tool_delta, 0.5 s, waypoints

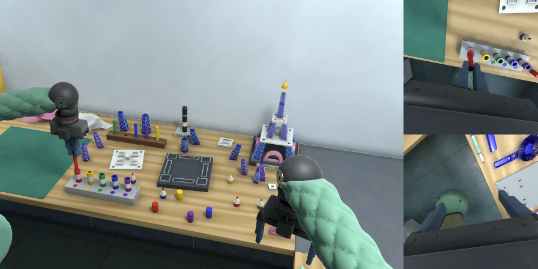R 209 718 624, 0 100 0, 88 0 -48, 110. L -404 807 1092, 0 100 0, 97 0 -22, 11. Base. Camera 1767, 2 55 83, 100 -3 0

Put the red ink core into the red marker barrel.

R500500500 L500500560500500500489
